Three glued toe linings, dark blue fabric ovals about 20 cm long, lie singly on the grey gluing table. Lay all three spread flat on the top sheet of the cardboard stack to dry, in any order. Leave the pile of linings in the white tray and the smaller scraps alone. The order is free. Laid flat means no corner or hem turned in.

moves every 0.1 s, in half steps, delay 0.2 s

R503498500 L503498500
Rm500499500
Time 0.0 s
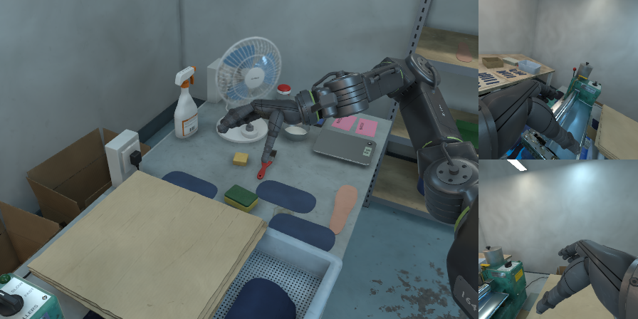C537 R501607411443564448420472554081t513490603i518589604m503590605r489590602l476588586e597604473 L511627291464555575590502543080t513510603i518411604m503411605r489410602l476412586e599651236

Ri498500500m500484499r500491501l500498501
Ri496500500m500463488r500464495l502480506
Ri496500500m501452468r502446473l505455497
Ri497500500m502463463r502455456l506448474
Rm502482472l504465460
hold
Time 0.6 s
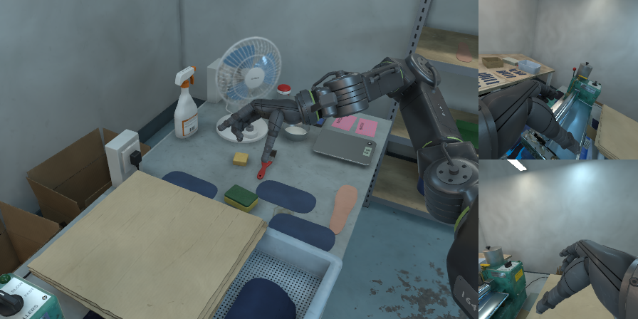C537 R501607411443564448420472554069t513490603i514589604m504554594r489555597l478568591e597604473 L511627291464555575590502543080t513510603i518411604m503411605r489410602l476412586e599651236

Rm500498494l500499486
Rm500500496r500500498l501500498
R503494498r500500498l500500498 L503494498
R503478498m500501498e497482500 L503480498e500482500
R504462499r500500498e497466500 L503462498e500464500
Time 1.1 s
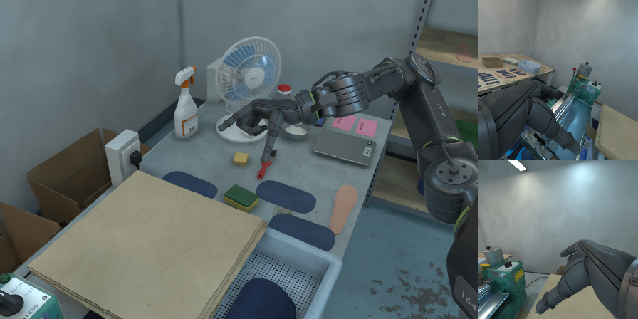C537 R501607411443564448420472554061t513489603i513589604m505536564r491533559l482532553e597604473 L511627291464555575590502543080t513510603i518411604m503411605r489410602l476412586e599651236

R503450500e498450501 L503448500e500450500
R503450500e500446500 L503450500e501448502
R503460500r500500499e500456500 L503462500e501460502
hold
hold
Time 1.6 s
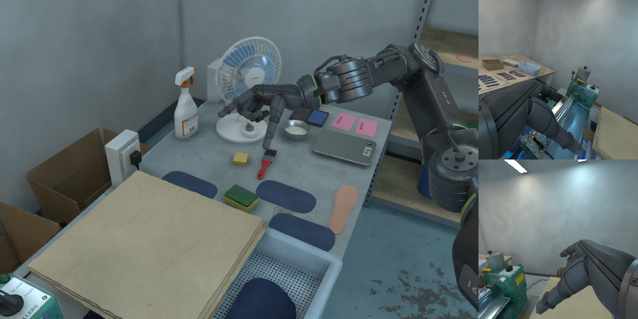C537 R501599411443564448420472554061t513489603i513589604m505537562r491533557l482532550e597597473 L511619291464555575590502543080t513510603i518411604m503411605r489410602l476412586e599643236

Rr500501499
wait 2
R503498498
R499496493501498502500
R492492481502494503500
R480488465503490508500e452502497
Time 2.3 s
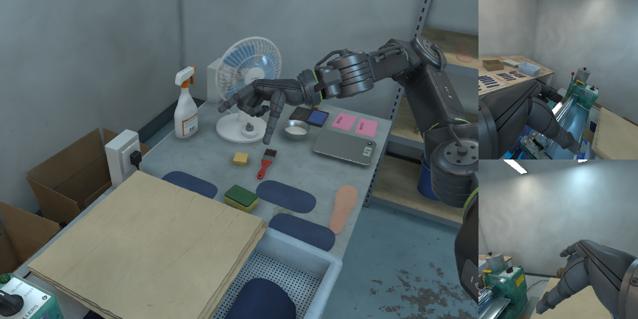C537 R501597411443564448420472554061t513489603i513589604m505537562r491534555l482532550e597594473 L511617291464555575590502543080t513510603i518411604m503411605r489410602l476412586e599641236

R468484446503486510500e429504494
R459480431501482514500e410512489
R453480417498480517500e391530484
R446480415491480517500e380552477
R442484423481484518500
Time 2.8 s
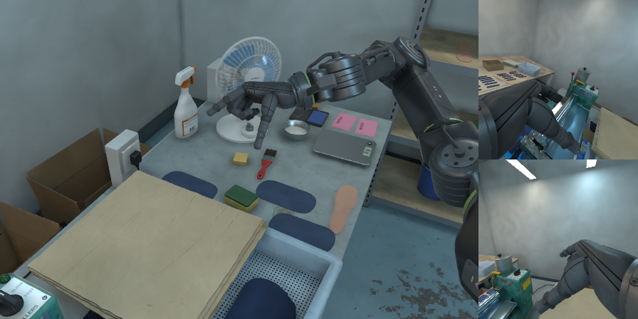C537 R496595402444562445418467547061t513489603i513589604m505537562r491534555l482532550e586595473 L511617291464555575590502543080t513510603i518411604m503411605r489410602l476412586e599641236

R436494444470492516500e389610462 Le500502500
R427508476459502512500e406640454
R417534524449516507500e436670448
R412568582443534499500e475692446
R415616645443552489500e518704442
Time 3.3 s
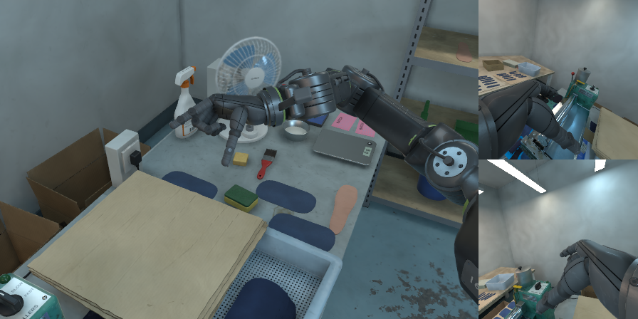C537 R484592388444549433417463542061t513489603i513589604m505537562r491534555l482532550e562612466 L511617291464555575590502543080t513510603i518411604m503411605r489410602l476412586e599641236

R433670703446570479500e563702441
R469722753453586469500e606686440
R525762788464596460500
R594786808476602453500 L504498499
R664786806486604447500e678598442
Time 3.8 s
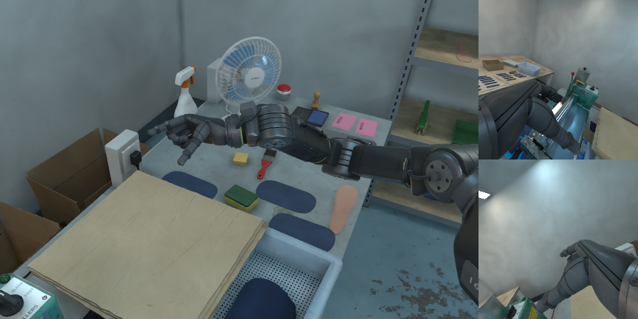C537 R465617419422526443439494579061t513489603i513589604m505537562r491534555l482532550e567653455 L511617291464555575590501543080t513510603i518411604m503411605r489410602l476412586e599641236

R725764786496602442500e679564443
R765724754502596445500e669536446
R781674712508586448500e651514450
R769626668511572453500e628500456
R731582623512558460500e598492463
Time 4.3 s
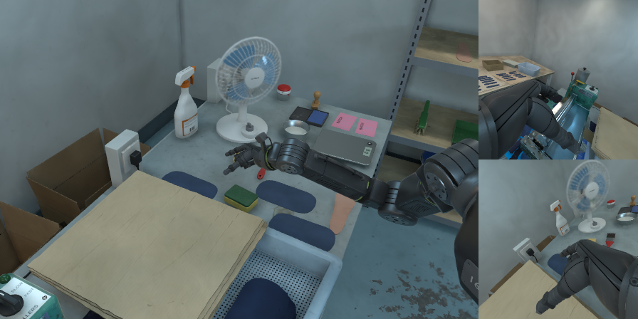C537 R499675482415553499509515599061t513489603i513589604m505537562r491534555l482532550e605673443 L511617291464555575590502543080t513510603i518411604m503411605r489410602l476412586e599641236

R674548582509542470500e569490474
R605524547506526482500
R550510522
hold
hold
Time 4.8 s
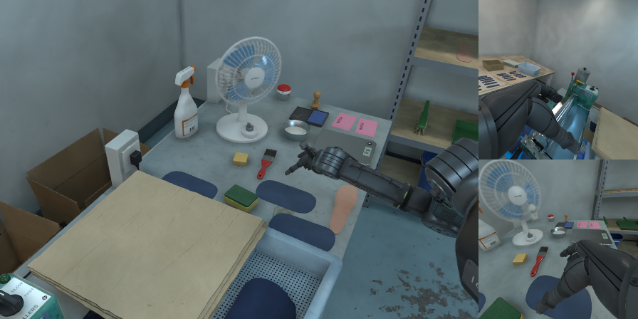C537 R545694509438572533548501588061t513489603i513589604m505537562r491534555l482532550e626671436 L511617291464555575590502543080t513510603i518411604m503411605r489410602l476412586e599641236

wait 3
R502498499
hold
hold
R500518503499504498500t500504501i500496501
R496540508498508497500t500510501i500491501
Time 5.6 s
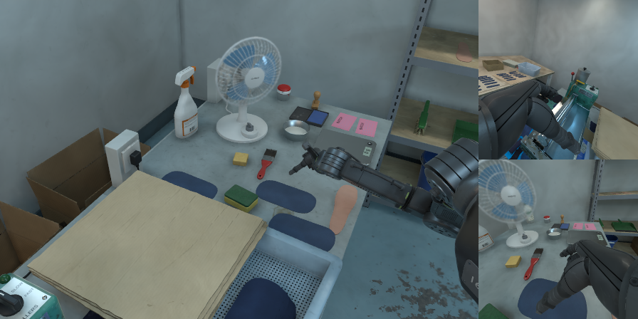C537 R547695510440572535550500587061t513489603i513589604m505537562r491534555l482532550e626672435 L511617291464555575590502543080t513510603i518411604m503411605r489410602l476412586e599641236

R491556512498512497500t500511501i500488501
R489560511498514497500t500513500i500486500
R489562511498514497500t500512500i500487500e459516496
R490562513498514497500t500512500i500487500
R490562513499514496500t500503500i500498500
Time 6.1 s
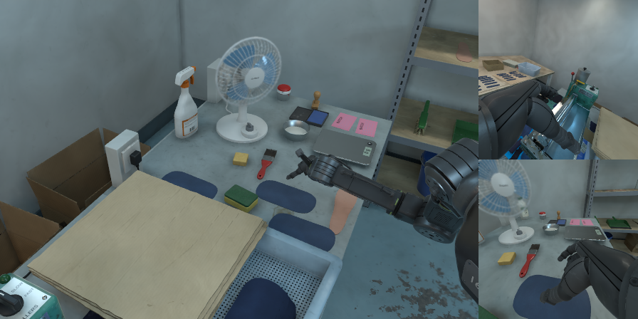C537 R545704512444574537556500583040t513503604i513574605m505537562r491534555l482532550e621675434 L511617291464555575590502543080t513510603i518411604m503411605r489410602l476412586e599641236

R490562513498514497500t500507500i500495500m500500499r500500499l501501499
R489562511498512497500t500501500i500498500m500499500r500499500l501500500
R490560510498512497500t500503500i500495500
R492558509498510497500t500504500m500500501r500500501
R495556507t500503500i500497500e467504503
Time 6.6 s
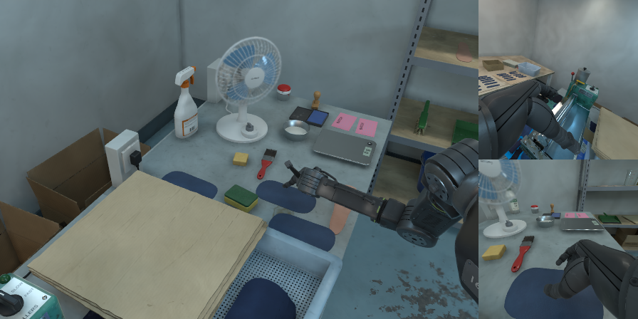C537 R543718515450576541564500577026t513512605i513564605m505536562r492534555l482533550e611678433 L511617291464555575590502543080t513510603i518411604m503411605r489410602l476412586e599641236

R500554503499504498500t500508499i500493499m500500498r500501498l500500498
R501548502t500501500i499500500m500500499r500500499l500501500
R503532500m500501500r501500500
R502516499t500498500m500500501r500500501l500500501
Rt500499500
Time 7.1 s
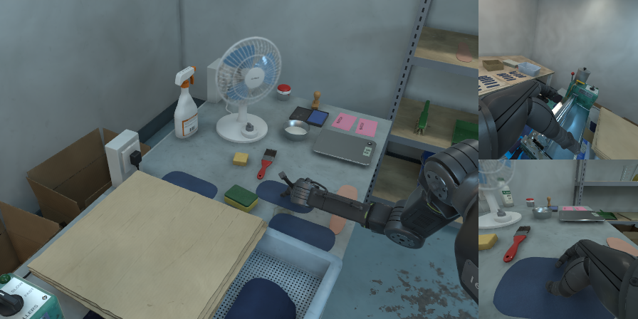C537 R542730516452577543567500574018t513518604i513560605m505536561r492534555l482533550e604679433 L511617291464555575590502543080t513510603i518411604m503411605r489410602l476412586e599641236

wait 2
R503502500t499502500i500498500
R503504500t499504500i500496500
hold
Rt499504500i500496500
Rt499504500i500495500
Rt499504500
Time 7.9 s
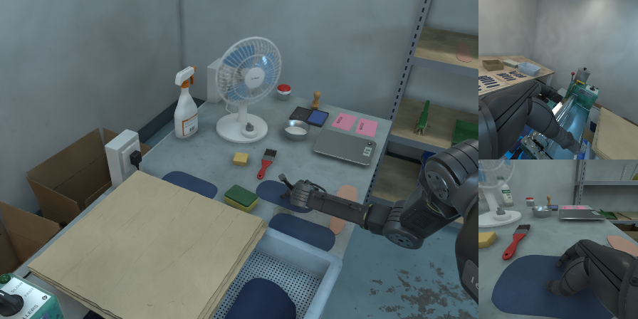C537 R542731516452577543567500574016t514519604i513560605m505536562r492534555l482533550e603679433 L511617291464555575590502543080t513510603i518411604m503411605r489410602l476412586e599641236

Rt499504500i500495500
Rt499505500i500495500
Ri500494500
Rt499505500i500494500
Rt499505500i500493500
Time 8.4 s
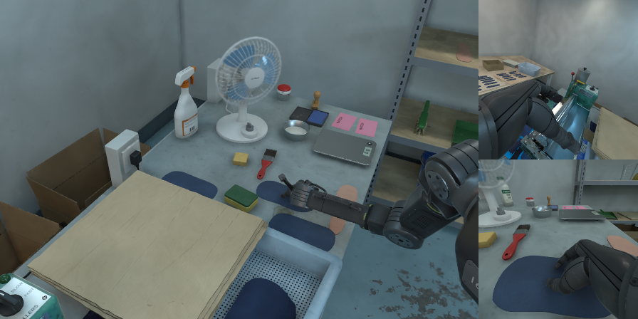C537 R542731516452577543567500574010t514523605i513555606m505536562r492534555l482533550e603679433 L511617291464555575590502543080t513510603i518411604m503411605r489410602l476412586e599641236

Rt499506500i500493500
Rt499506499i501492499
Rt499506499i501491498
Rt499506500i501492498
hold
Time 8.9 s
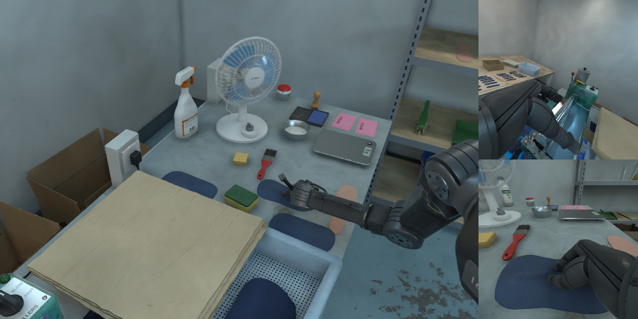C537 R542731516452577543567500574000t514529605i514548607m505536562r492534555l482533550e603679433 L511617291464555575590502543080t513510603i518411604m503411605r489410602l476412586e599641236

Rt498506499
hold
R503484500t499510496i502489496m500500499r500500499l500500499
R503454500t499512496i502486495m500500497r500500497l501500498
R497418492501494502500i502487495e531492507
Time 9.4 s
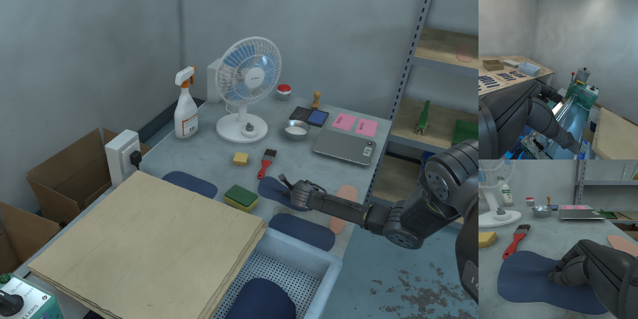C537 R542731516452577543567500574000t515532605i514546606m505536562r492534555l482533550e603679433 L511617291464555575590502543080t513510603i518411604m503411605r489410602l476412586e599641236

R488396481502488503500t499509497i502490496m500500497l501500498e542490508
R481384469504480505500t499510497m500500497r500500498l500500498e547488509
R472378458506472508500i502489496r500500498l500500498e549486510
R467378452505468509500m500500497r500500498l500500498e547482511
R468382449505468509500r500501498e541480516
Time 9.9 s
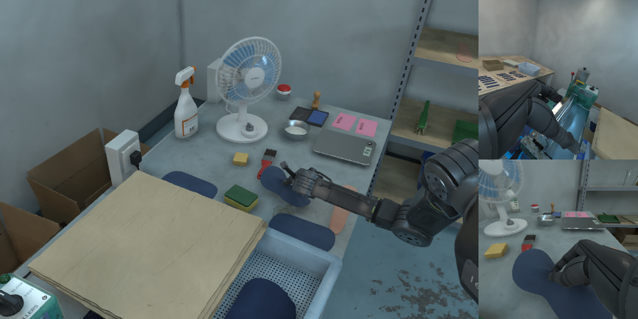C537 R540715514449576541563500578000t515533605i515545606m505536558r492534552l483533548e609678434 L511617291464555575590502543080t513510603i518411604m503411605r489410602l476412586e599641236

R473394455505470509500t499509497i501489496m500501498l500501498
R476412463505474506500
R483440475504482505500r500501499
R492468486
hold
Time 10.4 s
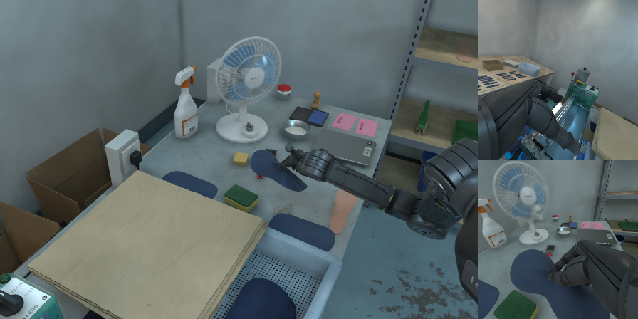C537 R533691504437571531545500590000t515532605i515545606m505537555r492535550l482534545e617674437 L511617291464555575590502543080t513510603i518411604m503411605r489410602l476412586e599641236

Rm500500501
hold
hold
hold
R486498478498490501500
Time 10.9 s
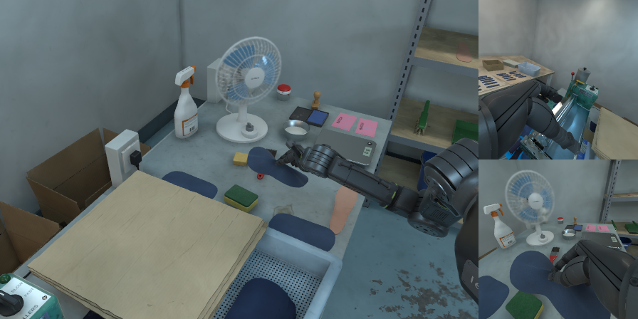C537 R532688502435571529541500591000t515532605i515545606m505537555r492535549l482534545e618673438 L511617291464555575590502543080t513510603i518411604m503411605r489410602l476412586e599641236

R467498452500480500500i500490497e502498503
R448498427500468500500e501498504
R437498410500462500500e497498505
R431498402500458500500e492498506
R428498399500456500500e485498510
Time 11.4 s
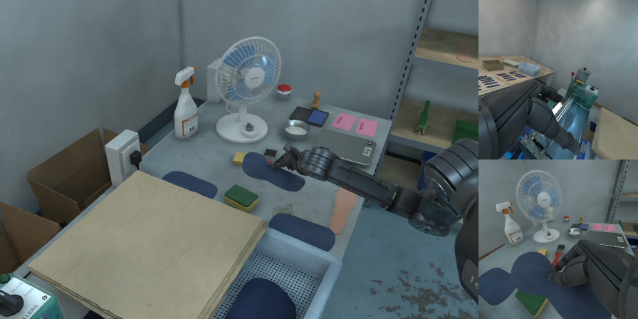C537 R527688496433571523532500595000t514532605i514545606m505537556r492535549l482534545e618673438 L511617291464555575590502543080t513510603i518411604m503411605r489410602l476412586e599641236

R427498397498456501500e479498512
R427498397498456501500e473498514
R425498398498456501500e468496517
R425498398500456500500e462496520
R425498398500454500500e455494520
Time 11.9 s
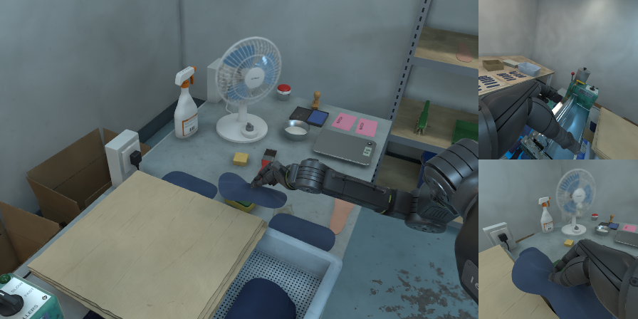C537 R512688477429571504505499600000t514532605i514545606m505537556r492535549l482534545e615673440 L511617291464555575590502543080t513510603i518411604m503411605r489410602l476412586e599641236

R426498396498454501500e449494519
R426498396498456501500e442492520
R424498397498456501500
R425498398500456500500
R425496398500454500500
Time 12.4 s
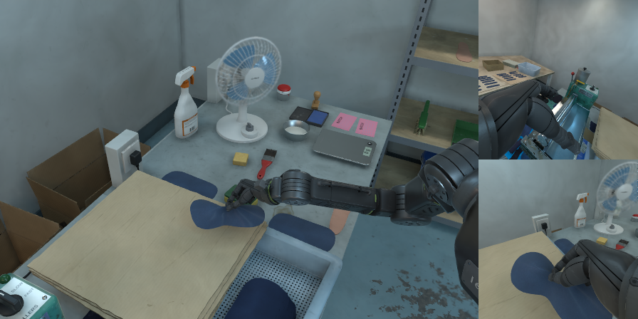C537 R494688452432571479470500596000t514532605i514544606m505537556r492535549l482534545e605672443 L511617291464555575590502543080t513510603i518411604m503411605r489410602l476412586e599641236

R425496398500456500500
R424498397500456500500e413480512
R425502398500456500500
R428510404500458497500
R444534425503466495500
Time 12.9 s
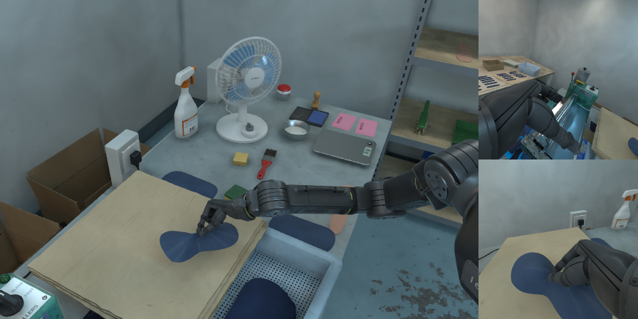C537 R477688429443571459442500581000t514532605i514545606m505537556r492535549l482534545e589670446 L511617291464555575590502543080t513510603i518411604m503411605r489410602l476412586e599641236

R462558448505476493500
R481570472508488494500
R493570488506494495500
R499564496506498495500
R502556499
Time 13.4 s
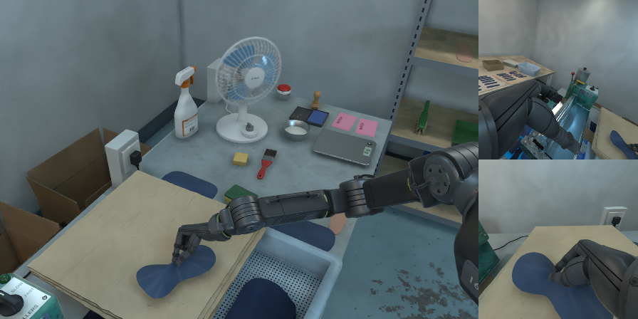C537 R466696414456574450425500567000t514532605i514545606m505537556r492535549l482534545e575669444 L511617291464555575590502543080t513510603i518411604m503411605r489410602l476412586e599641236

R503536498503500498500
R503518500
hold
Rt499509497
hold
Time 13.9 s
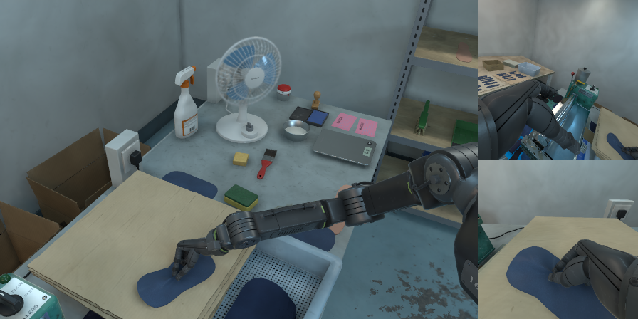C537 R466707414458577452425500566000t514532605i514545606m505537556r492535549l482534545e575671440 L511617291464555575590502543080t513510603i518411604m503411605r489410602l476412586e599641236

hold
Rt499506498i501493498r500500501l500500501
Rt499495500i500506501m500499503r500499502l500500502
Rt499483499i499519500m500499506r500500503l500499503
Rt499479499i499524499m500499506r500499503l500500502
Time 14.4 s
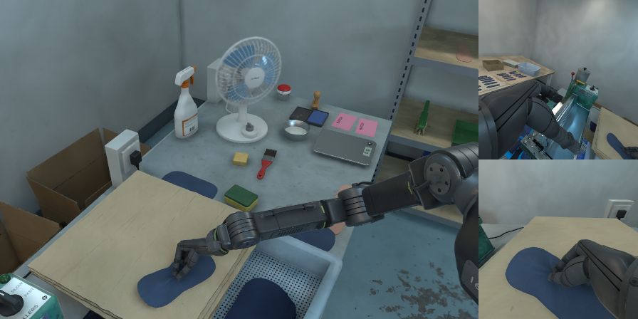C537 R466707414458577452425500566000t514532605i514544606m505537556r492535549l482534545e575671440 L511617291464555575590502543080t513510603i518411604m503411605r489410602l476412586e599641236

Rt498478499i499525497m500500504
Rt499487499i499521496r500500502l500500501
Rt499491499i499514497r500500502l500500501
Ri500504499
Ri500496502l500500501
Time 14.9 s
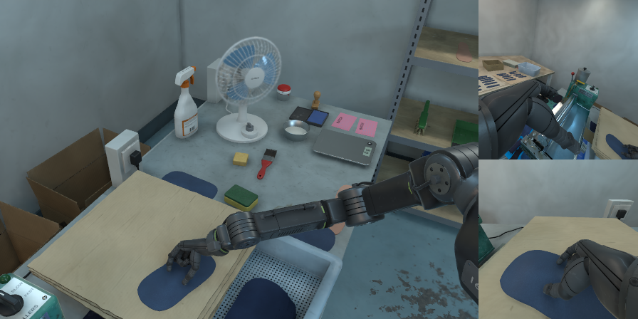C537 R466707414458577452425500566027t513512604i513567605m505536562r492534553l482534547e575671440 L511617291464555575590502543080t513510603i518411604m503411605r489410602l476412586e599641236

Rt498498500i500493503r500500501
Rt499501500l501499502
Rt500508501i501491501m500500499r500500499l501500500
Rt500509501m500500497r500500497l501500498
hold
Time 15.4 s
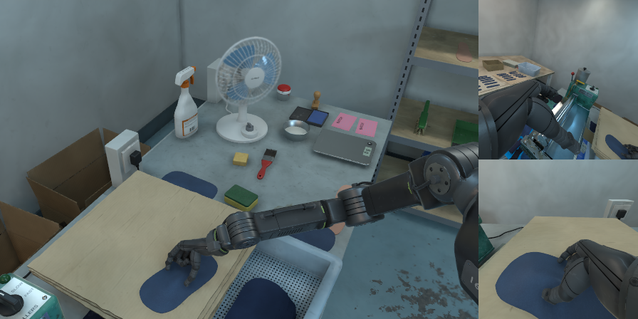C537 R466707414458577452425500566036t512506604i513571605m505536562r492534555l482533549e575671440 L511617291464555575590502543080t513510603i518411604m503411605r489410602l476412586e599641236

Rt500503500i500499500m500500497
Ri499500500
Ri499500500
R503492500t499501500m500500501r500500501
R509468505497502502500t499499500i499502500m500500502l500500501
R518442514494506505500t499496500i500505500m500500503r500500502e519490524
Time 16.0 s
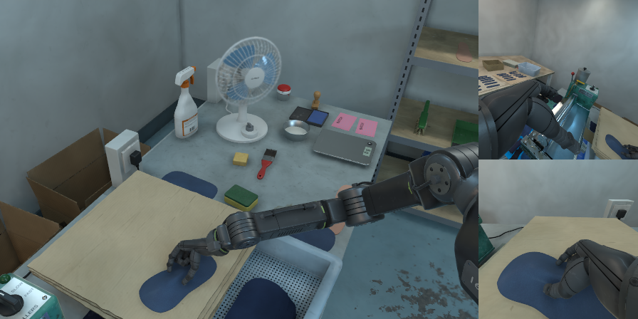C537 R466707414458577452425500566025t514513605i513565606m505536558r492534552l482533547e575671440 L511617291464555575590502543080t513510603i518411604m503411605r489410602l476412586e599641236

R541432529493514508500t500494500i500507500m500500503e542492531
R563440547493520508500t500495500r500500502l500500501
R585462563495528507500l500500502
R598482573497532505500
R604496578498534504500
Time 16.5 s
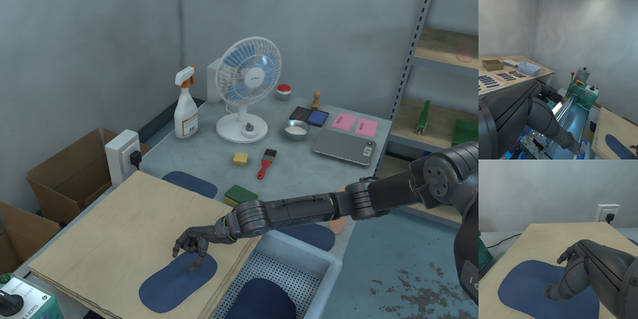C537 R471697418452574452429500571033t513508605i513571606m505536562r492534554l482533548e581670445 L511617291464555575590501543080t513510603i518411604m503411605r489410602l476412586e599641236

R607502581497536502500e615508488
R607504581498536501500e612502484
R607504581500536500500e608498479
R607502581502536499500e603496473
R609502580502536499500e599494468
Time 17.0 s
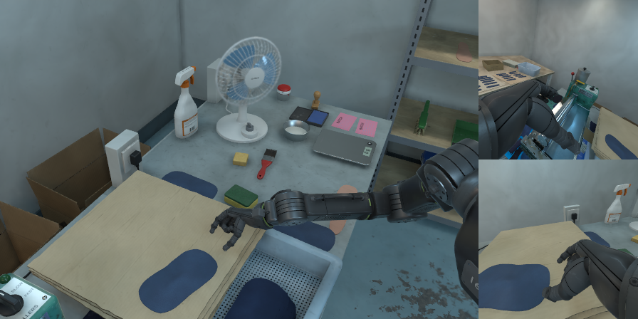C537 R492695434440571464448500586034t513507605i513572606m505536562r492534555l482533550e605672444 L511617291464555575590502543080t513510603i518411604m503411605r489410602l476412586e599641236

R609502580502536499500e597490465
R609504580502536499500e590486462
R607504581502536499500e584482462
R608504583500536497500e578480460
R608504583500536497500e570480460
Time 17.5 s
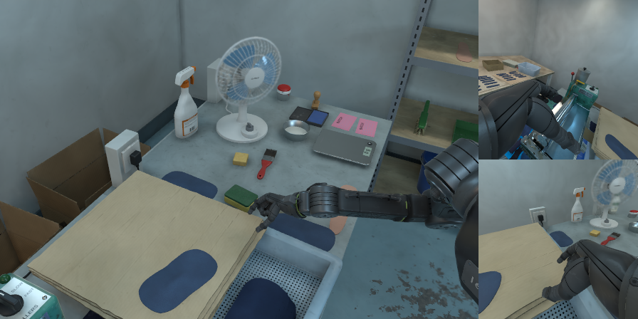C537 R515696452433572480472500596034t513507605i513572606m505536562r492534555l482533550e626670438 L511617291464555575590502543080t513510603i518411604m503411605r489410602l476412586e599641236

R607504581502538496500e563478463
R604512578501538494500
R596526574501536492500
R576556558500532490500
R550580537500528487500e492528461
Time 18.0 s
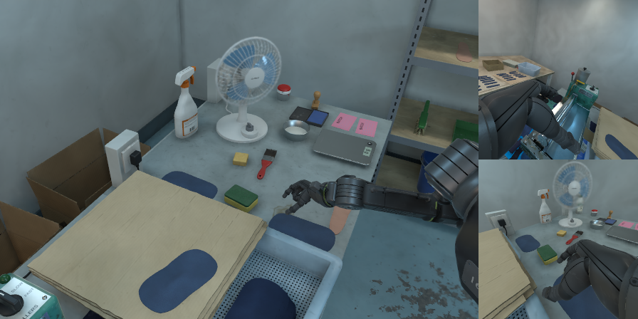C537 R537697469432573498498500600034t513507605i513572606m505536562r492534555l482533550e641665430 L511617291464555575590502543080t513510603i518411604m503411605r489410602l476412586e599641236

R526588517499520488500
R511576507500514490500
R504546502
hold
hold
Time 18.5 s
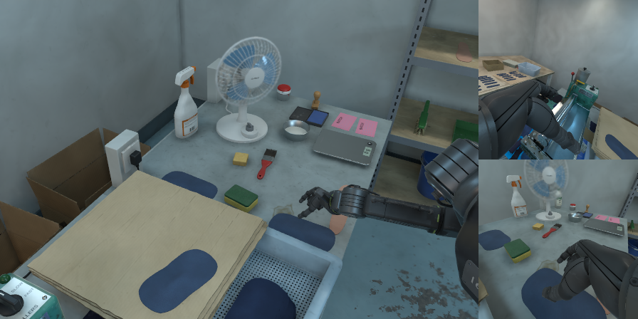C537 R548711478439578510516500599034t513507605i513572606m505536562r492534555l482533550e641669423 L511617291464555575590502543080t513510603i518411604m503411605r489410602l476412586e599641236

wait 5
R501500502
hold
hold
R503504500t500501500
R504526502t500505500i500495500
R504552502i500491500
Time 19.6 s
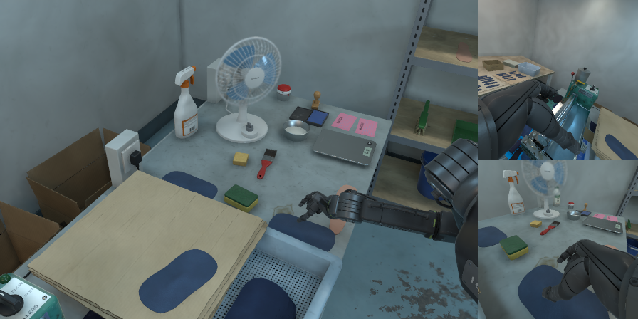C537 R548714478440579511518500598034t513507605i513572606m505536562r492534555l482533550e640671421 L511617291464555575590502543080t513510603i518411604m503411605r489410602l476412586e599641236

R504566502t500505500i500494500e485516487
R504566502t500504500i500495500
R504560502t500504500
R503552500t500501500
R503536500t500504499i500494499m500500499
